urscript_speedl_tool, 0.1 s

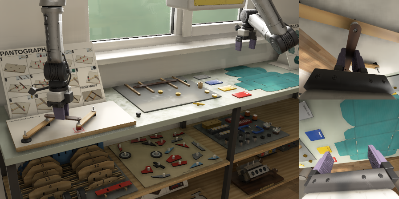R 548 411 1808, 0 100 0, 87 0 50, 94. L -321 526 1117, 3 100 -1, 23 0 97, 21. Base. Camera 600, 1 38 93, 100 -2 0

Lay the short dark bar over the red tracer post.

speedl(in_tool([0.000, 0.000, 0.000, 0.00, 0.00, 0.00]), a=5) # right
rq_move(0) # right
speedl(in_tool([0.001, 0.005, 0.021, 0.00, 0.00, 0.00]), a=5) # left
rq_move(254) # left
set_base([0.000, 0.000, 0.00])
